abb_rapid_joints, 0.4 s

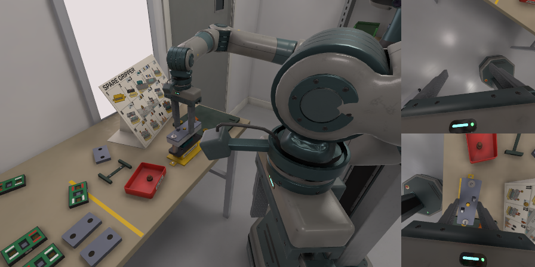R joints 98 29 -92 99 -83 91 15, 610 -117 126, 0 0 -100, 81 -59 0, 55. L joints -14 124 23 113 123 -83 33, 462 429 276, 0 0 -100, 0 -100 0, 128. Torso joints 609. Base. Camera 563 588 604, -2 -81 -59, -100 3 -1
T_ROB_R: MoveAbsJ [98.0,29.3,-92.0,98.6,-83.0,90.8,15.1], vmax, fine, tool0;
T_ROB_R: g_MoveTo 55.2;
T_ROB_L: MoveAbsJ [-13.9,124.2,23.5,113.4,123.0,-82.6,32.7], vmax, fine, tool0;
T_ROB_L: g_MoveTo 128.0;
Set_torso [609.1];
Set_base [0.0,0.0,0.0];

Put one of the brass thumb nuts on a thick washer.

T_ROB_R: MoveAbsJ [98.3,29.3,-91.9,98.5,-82.7,91.0,15.1], vmax, fine, tool0;
T_ROB_R: g_MoveTo 70.2;
Set_base [-0.1,-0.1,0.0];
